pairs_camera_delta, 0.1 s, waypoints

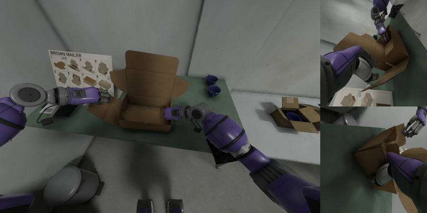R 54 54 630, -5 9 99, -100 1 -5, 4, tips 17 38 123, 22 57 125, 4 56 124, -12 54 121. L -270 -21 504, 7 13 99, -96 28 3, 21, tips 15 -29 123, 21 -65 125, 4 -66 125, -12 -66 121. Base. Head 0 51. Camera 1370, 0 -63 -77

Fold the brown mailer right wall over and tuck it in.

R: position x=+43 y=+6 z=-1 rotation rx=+0.4 ry=+1.5 rz=+2.3 grip=-4 thumb thumb_x=+1 thumb_y=+25 thumb_z=-12 index index_x=-2 index_y=-15 index_z=-6 middle middle_x=+0 middle_y=-4 middle_z=-2 ring ring_x=+0 ring_y=-2 ring_z=-1 | L: position x=-22 y=+8 z=+4 rotation rx=-4.1 ry=+5.3 rz=-5.7 grip=-9 thumb thumb_x=+1 thumb_y=-4 thumb_z=-1 index index_x=+0 index_y=+2 index_z=-1 middle middle_x=+0 middle_y=+1 middle_z=+0 ring ring_x=+0 ring_y=+1 ring_z=+0 | base forward=+0 left=+0 turn_left=+0.0 | head pan=+0.4 tilt=-0.1
